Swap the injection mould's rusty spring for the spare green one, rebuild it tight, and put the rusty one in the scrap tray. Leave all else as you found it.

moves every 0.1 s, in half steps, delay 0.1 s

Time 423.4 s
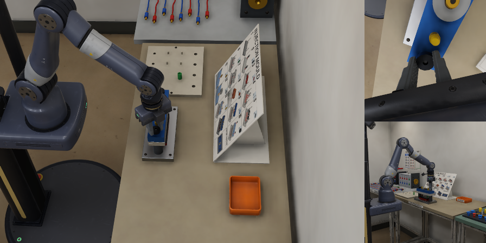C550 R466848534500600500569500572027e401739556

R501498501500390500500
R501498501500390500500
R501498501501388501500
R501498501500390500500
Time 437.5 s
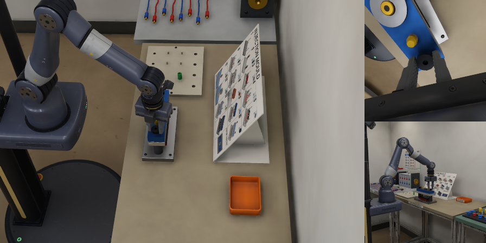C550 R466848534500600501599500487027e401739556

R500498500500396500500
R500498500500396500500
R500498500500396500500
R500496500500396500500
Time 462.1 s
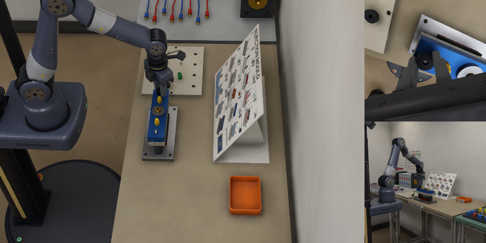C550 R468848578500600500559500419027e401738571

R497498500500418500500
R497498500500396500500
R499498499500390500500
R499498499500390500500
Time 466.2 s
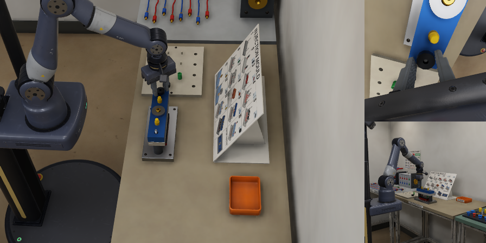C550 R468848578500600500405500467034e401738572

R499500499501610499500
R499498499500610500500
R499498499500610500500
R499500499500612500500
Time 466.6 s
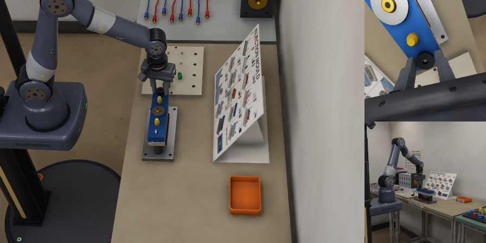C550 R468848578500600500413500549034e401738571

R499500499500610500500
R500498500500610500500
R499498501501610499500
R497500500501610499500
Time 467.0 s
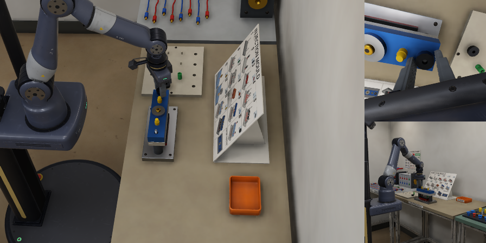C550 R468848578500600500467500594034e401738572

R499500499500612500500
R499498499500612500500
R499498499500612500500
R499498499501612499500
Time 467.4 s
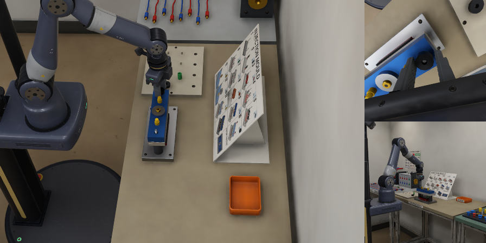C550 R468848578500600500548500588034e401738572

R499500499501608499500
R499500499500610500500
R499500499500610500500
R500498500500610500500
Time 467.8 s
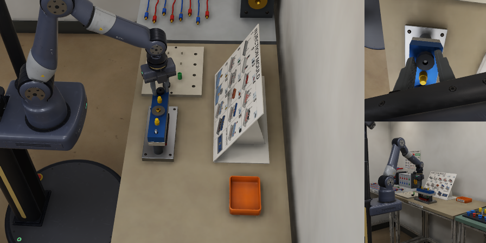C550 R468848578500600501599500512034e401738571

R499498499500610500500
R499500499499610499500
R499500499499608499500
R497498500500572500500
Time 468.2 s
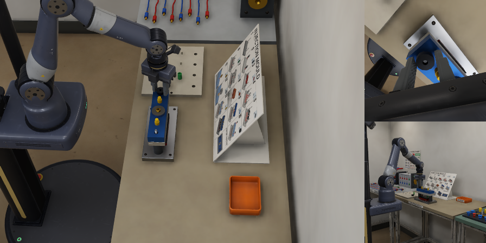C550 R468848578500600500576500435034e401738572

R499498499500530500500
hold
R500500500500500500488
hold
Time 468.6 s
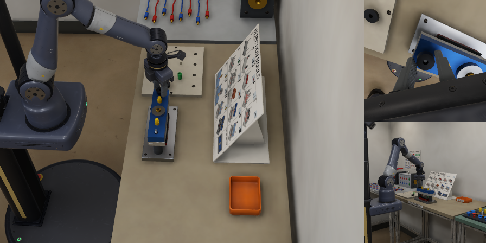C550 R468848578500600500559500419034e401738572

hold
hold
R497498500501496499500
R497498500500462500500
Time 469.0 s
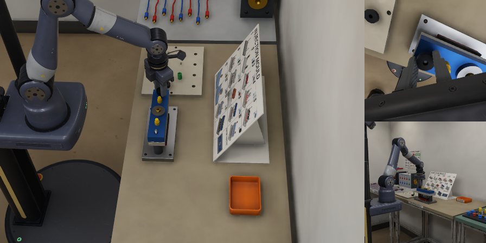C550 R468848578500600500560500420027e401738572

R497498500500418500490
R497498500500396500500
R499498499500392500500
R499498499500388500500
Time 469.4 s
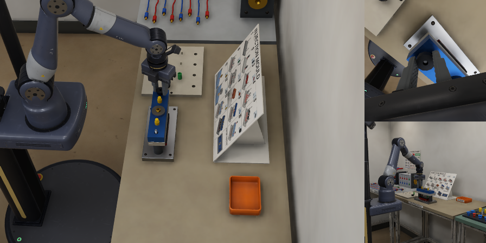C550 R468848578500600500591500458027e401738572

R499498499500388500500
R499498499500390500500
R499498499499392501500
R500498497499390501500
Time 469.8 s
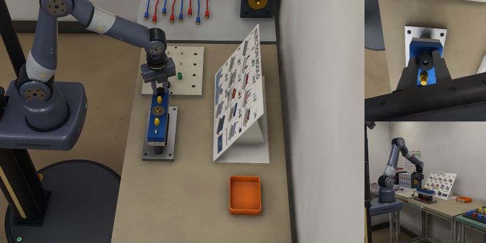C550 R468848578501600501592499540027e401738571

R501498499499390501500
R501498499499390501500
R501498499499388501500
R503498500499390501500
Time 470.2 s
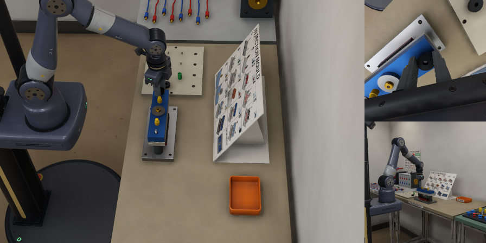C550 R468848578500600501531499595027e401738571

R503498500500390500500
R501498501500390500500
R501498501500390500500
R501498501500390500500
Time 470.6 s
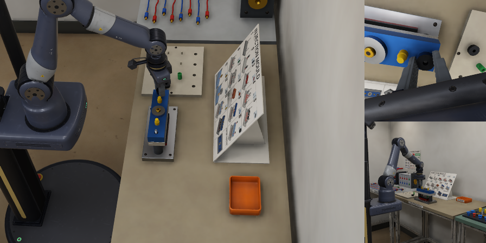C550 R468848578500600500442500581027e401738571

R501498501500390500500
R500498503500388500500
R500498503500390500500
R500498503500390500500
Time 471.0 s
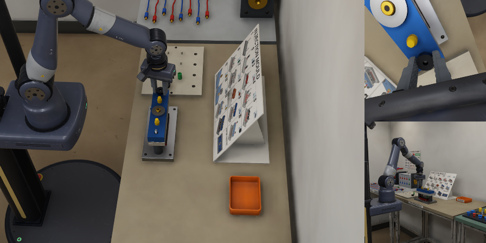C550 R468848578500600500402500522027e401738571

R500498503500388500500
R498498504500388500500
R498498504500390500500
R497498503500388500500
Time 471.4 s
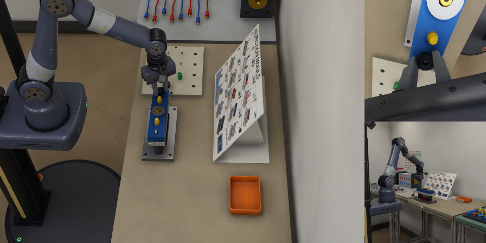C550 R468848578500600500418501442027e401738571

R497498503500392500500
R497498503499428501500
R497498503500472500500
R496498501500494500500
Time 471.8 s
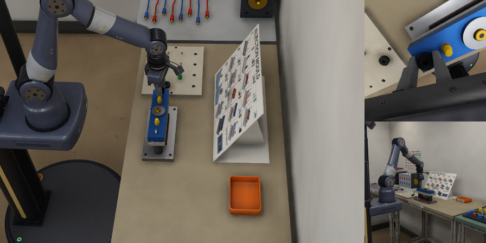C550 R468848578501600501477501403027e401738571

hold
R496498501500500500510
R496498501500500500507
hold
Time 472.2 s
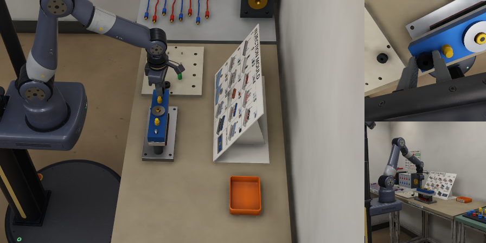C550 R468848578501600501480501402031e401738571

hold
R500500500500504500500
R500500500500536500500
R499500499500578500500
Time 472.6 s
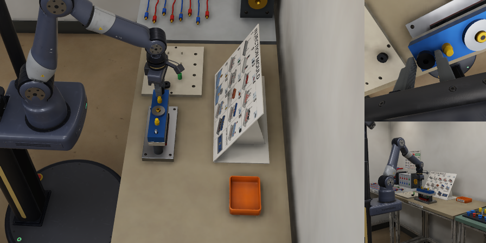C550 R468848578501600501476501403034e401738572

R499498499500600500500
R499498499500602500500
R499500499500604500500
R499500499500604500500
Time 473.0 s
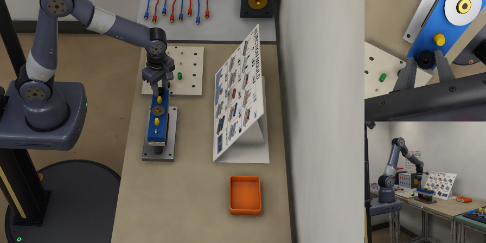C550 R468848578500600500417500444034e401738572

R499498499500602500500
R499498499500602500500
R499500499500604500500
R499500499500604500500
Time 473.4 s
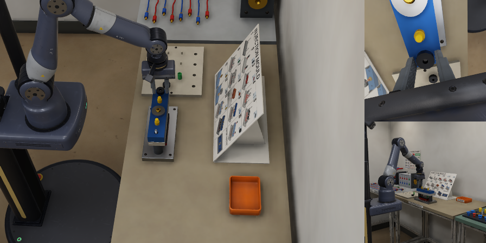C550 R468848578500600500402500519034e401738571

R499498499500604497500
R499498499500604497500
R497500500500604500500
R500500500501602501500
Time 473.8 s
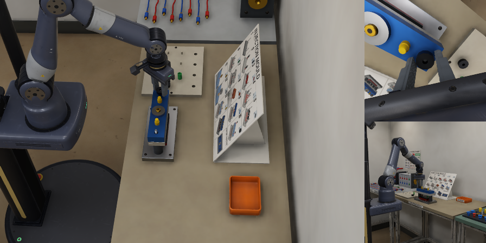C550 R468848578501600500437500577034e401738571

R500498500500602500500
R499498499500602500500
R497500500501604499500
R499500499501604499500
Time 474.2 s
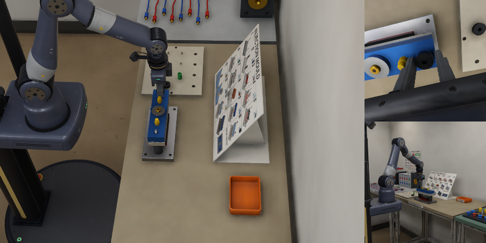C550 R468848578500600500509500600034e401738572

R499498499500604500500
R499498499500600500488
R499500499500570500500
hold
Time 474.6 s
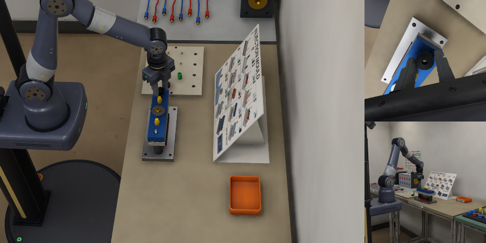C550 R468848578500600500577500564029e401738571

R500500500500504500500
R500500500500498500500
R500498500500464500500
R500498500500422500490
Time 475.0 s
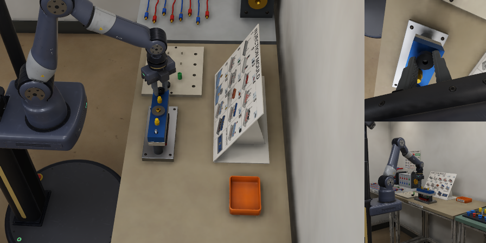C550 R468848578500600500582500558027e401738571

R500498500500402500500
R500498500500396500500
R500498500500394500500
R500498500500396500500
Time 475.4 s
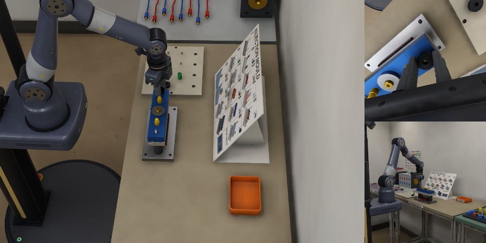C550 R468848578500600500532500595027e401738571

R500496500500394500500
R500496500500394500500
R499496501500394500500
R499496501500396500500
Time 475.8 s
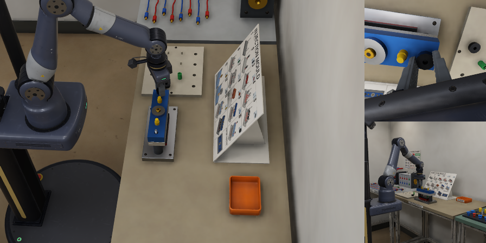C550 R468848578500600501447500585027e401738571

R499496501500394500500
R499496501500394500500
R499496501500394500500
R499494501500396500500
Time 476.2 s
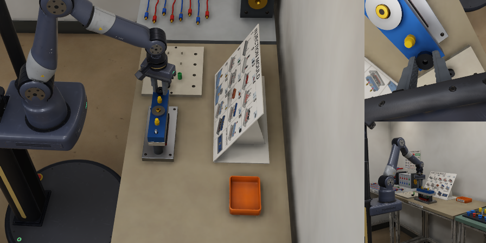C550 R468848578500600501405500532027e401738571

R499494501500396500500
R499494501500394500500
R499494501499394501500
R499494501499394501500
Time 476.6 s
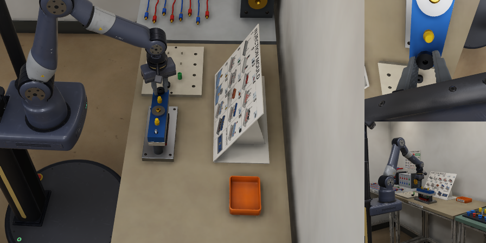C550 R468847578500600501415501447027e401738571

R500496500500394500500
R500498500501398499500
R500498500501432499500
R499498499500474500500
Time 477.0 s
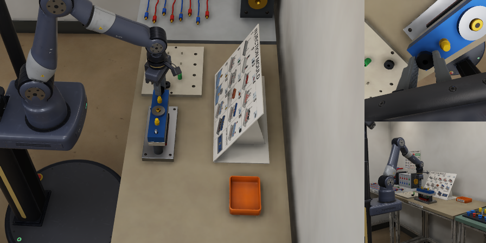C550 R468847578500600500468500405027e401738571

hold
R497498500500500500500
hold
R499482501
R497460503500504500500
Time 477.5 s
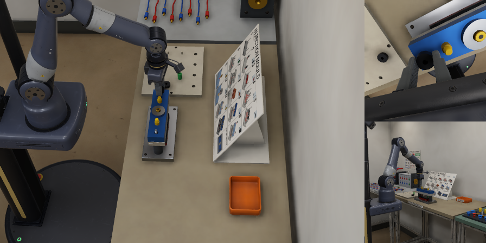C550 R468846578500600500479500402027e400738571

R490452525500512500500
R480458553500522500500
R472476577500526500500
R467496586501526499500
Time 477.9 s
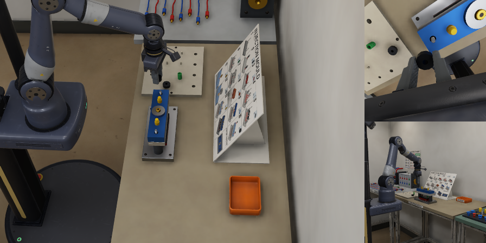C550 R464837589500600500466500406027e393735574

R469516585503526500500
R470530583501528501500
R474552572500530500500
R479570557501530499500
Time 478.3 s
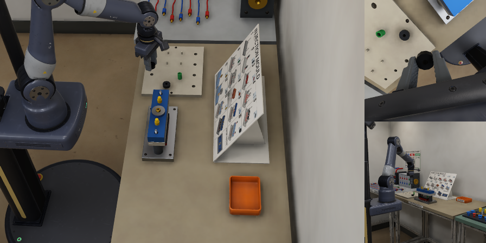C550 R459842605500600500449500414027e393736578

R486582535503528500500
R491590519503526500500
R495592510501524499500
R499588501500522500500
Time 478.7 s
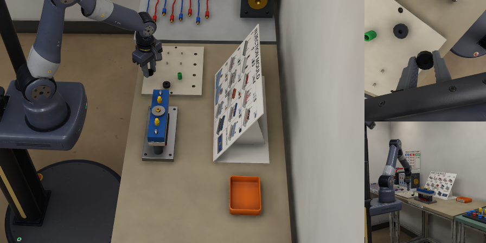C550 R456861613500600500432500427027e402741586

R499570499500514500500
R499548499501506499500
R499526499
R499508499500500500513
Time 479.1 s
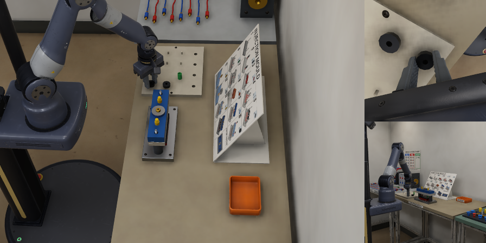C550 R456876613500600501425501433027e413748591

hold
hold
hold
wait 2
R499474499500502500500
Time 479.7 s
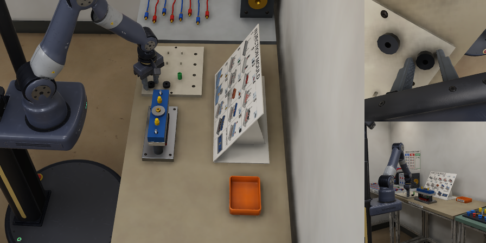C550 R456876613500600500425500433040e413748591

R499448499500510500500
R499430496501546499500
R500422494500586500530
R500422492500604500500
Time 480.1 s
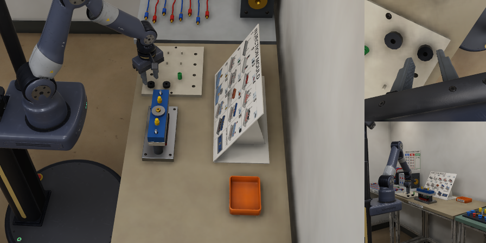C550 R456864613500600501412501453040e404742587

R501430486500606500500
R501438477500604500500
R504444472500606500500
R506450465500606500500
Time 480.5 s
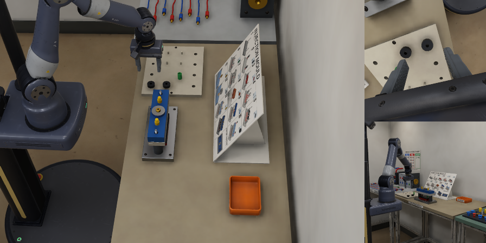C550 R457849609501600500405500531070e396737581

R508458458500606500500
R508464452500606500500
R508470444500606500500
R510478437500606500500
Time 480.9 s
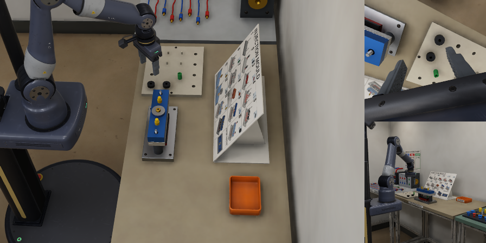C550 R458841600500600500457500590070e391735576

R512486433500604500500
R514490426500606500500
R514496420500608500500
R513500418499606499500
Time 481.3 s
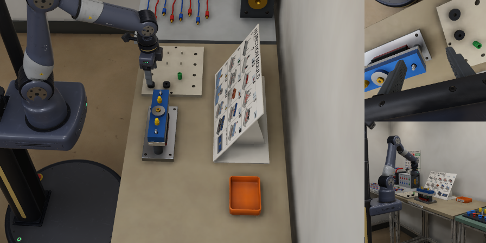C550 R461838585500600501534499594070e391735572

R514500417499606499500
R514498417500604500500
R513498418500604500500
R512500427499594499500
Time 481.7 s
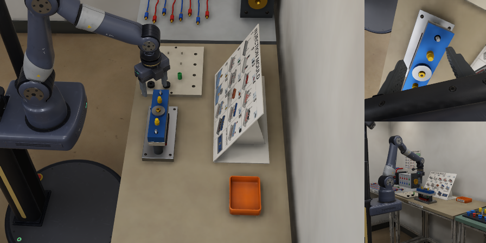C550 R464838569500600501587500549070e392735568

R510500440499578499500
R506500465500546500500
R502498487
hold
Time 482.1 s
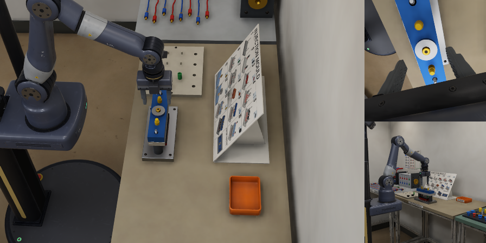C550 R467838556500600501600500494070e395736564

hold
R499516501497500500497
R499534501499500499497
R499546501500500500500
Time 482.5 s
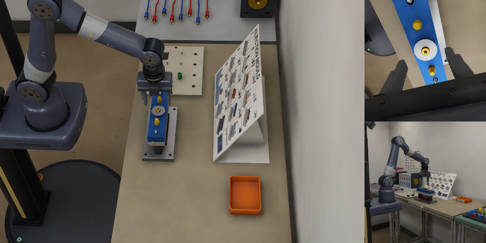C550 R467842556501600500600499494067e396737564

R500548500
R500548500
R500544500
R497536500
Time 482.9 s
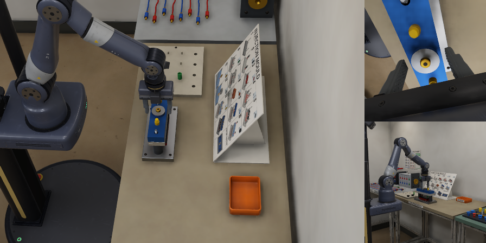C550 R467852556500600500600500494067e403739564

R497528500
hold
hold
R499498499
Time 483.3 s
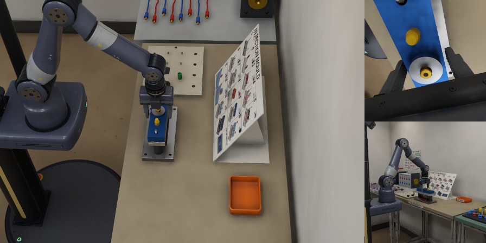C550 R467856556500600500600500494067e405740563

R499500499500500500478
hold
hold
hold
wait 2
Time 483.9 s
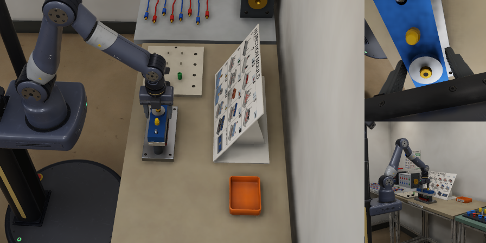C550 R467856556500600500600500494062e405740563

hold
hold
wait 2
R500484500
R500468500
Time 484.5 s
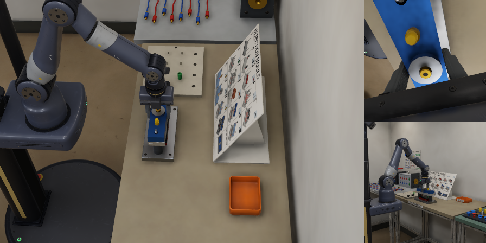C550 R467855556500600500600500494056e405740563

R500452500
R497446500
R499440496
R502432487
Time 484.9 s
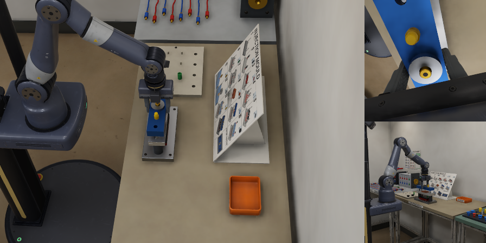C550 R467847556500600500600500494056e400738564

R511446455
R518470422
R523488403
R523494401
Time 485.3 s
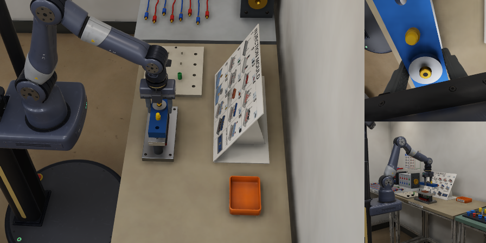C550 R470838545500600501600500494056e398737562

R523496401
R523494401
R525494402
R523494401
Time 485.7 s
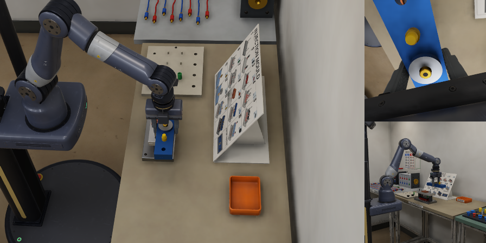C550 R476838523500600501600500494056e405741553

R522500402
R523508403
R521526413
R518546422
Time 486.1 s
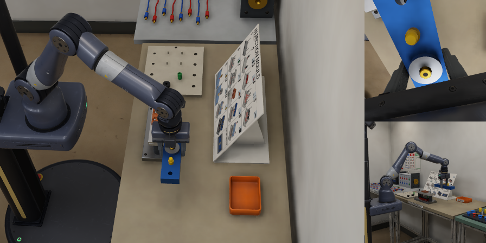C550 R481841502500600500600500494056e412749542

R513568443
R509582465
R502590485
R500592497
